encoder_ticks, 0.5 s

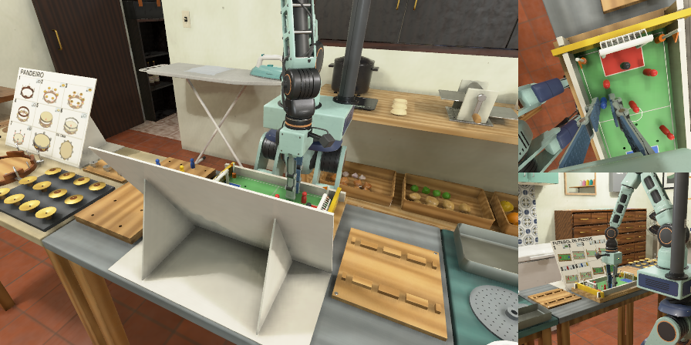R joints 3 25 21 138 -26 20 -49, 333 91 868, 0 0 -100, 100 -1 0, 22. Torso joints 379. Base. Camera 960 275 1296, -79 -36 -50, -42 91 1
2079,2332,2286,3622,1756,2275,1492,22,379,0,0,2048

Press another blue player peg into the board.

2136,2280,2344,3623,1808,2326,1441,22,379,0,0,2048
